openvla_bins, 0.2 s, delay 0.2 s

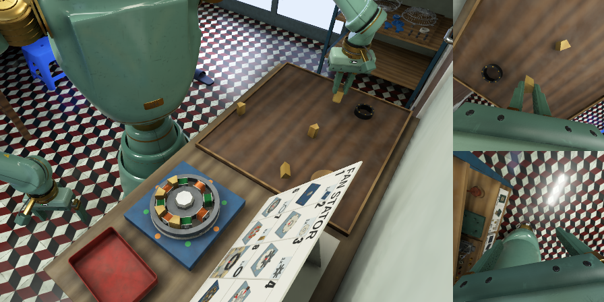R -477 192 892, -2 66 75, -100 -2 -1, 108. L 335 -182 899, -1 66 76, -99 -9 6, 18. Base. Camera 1491, 1 -66 -75

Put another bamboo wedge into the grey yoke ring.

128 128 128 128 128 128 250 99 145 114 128 139 138 22 128 128 128
